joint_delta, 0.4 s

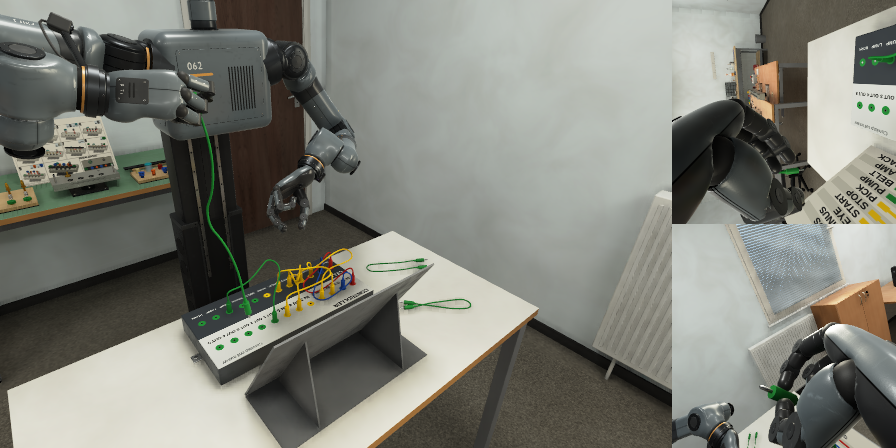R joints 80 103 -94 107 4 62 141, 466 -201 629, -44 77 -46, 80 57 17, 0, tips 18 34 107, 25 57 108, 6 45 65, -13 42 58. L joints 1 40 -28 121 -111 51 77, 407 3 327, 67 -32 -67, 43 90 0, 25, tips 17 -26 124, 25 -68 125, 6 -67 124, -13 -41 67. Torso joints 900. Base. Camera 1104 -448 763, -68 57 -46, 63 77 2

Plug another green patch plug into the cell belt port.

R519422527490488463540499t501504499i500497498m500500500r500500500 L500500500500501500499501t500500500i500500500m500500500r500500501 B500500500
